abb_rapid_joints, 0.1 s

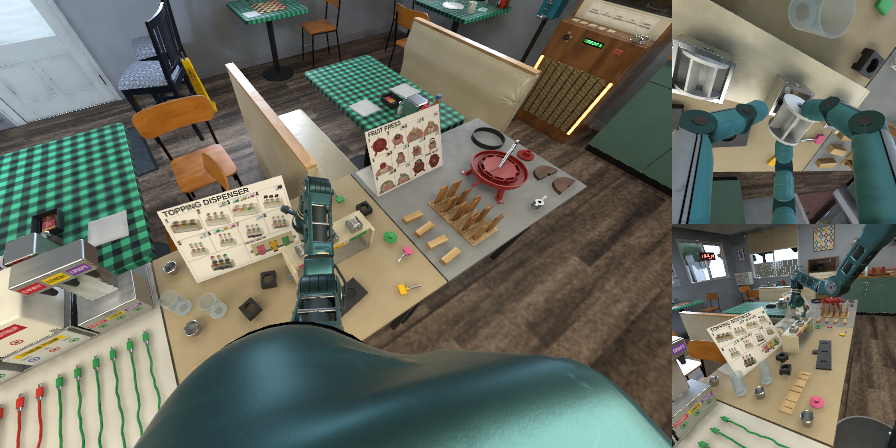R joints 22 32 75 21 -109 68, 544 -186 201, 13 -34 -93, 5 -94 35, 37, tips 0 -26 152, 24 14 153, -23 13 152. Torso joints 839. Base. Head -25 55. Camera 96 -31 923, 52 -24 -82, -42 -91 0
MoveAbsJ [21.6,31.7,74.5,21.2,-108.7,68.5], vmax, fine, tool0;
g_MoveTo 36.7;
Set_thumb [0.0,-25.8,152.5];
Set_index [23.6,13.6,152.9];
Set_middle [-23.4,13.5,152.5];
Set_torso [838.8];
Set_base [0.0,0.0,0.0];
Set_head [-25.1,54.9];

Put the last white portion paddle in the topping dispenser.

MoveAbsJ [22.5,33.9,69.5,20.0,-107.8,65.8], vmax, fine, tool0;
g_MoveTo 21.8;
Set_thumb [0.0,-25.9,152.7];
Set_index [9.8,5.7,147.0];
Set_middle [-10.3,5.5,147.5];
Set_base [0.1,0.0,0.0];
